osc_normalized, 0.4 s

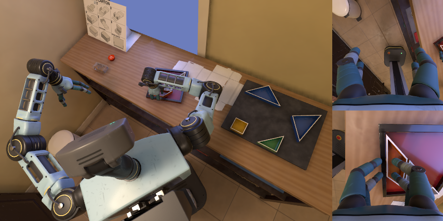R 467 -229 49, 7 -6 -100, 74 -67 9, 20, tips 19 -20 133, 19 16 132, -19 16 131, -19 -19 132. L 560 149 268, 0 0 -100, 0 -100 0, 112, tips 19 66 131, 19 -66 131, -19 -66 131, -19 66 131. Base. Camera -87 -140 963, 43 -8 -90, -47 -87 -15

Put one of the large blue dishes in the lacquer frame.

[-0.003, -0.008, 0.038, 0.001, 0.001, -0.007, 0.76, 0.000, 0.022, -0.009, 0.000, -0.006, -0.002, 0.000, -0.006, 0.002, 0.000, 0.023, -0.005, -0.002, 0.001, 0.001, 0.000, 0.000, 0.000, -1.00, 0.000, 0.000, 0.000, 0.000, 0.000, 0.000, 0.000, 0.000, 0.000, 0.000, 0.000, 0.000, 0.000, 0.000, 0.000]
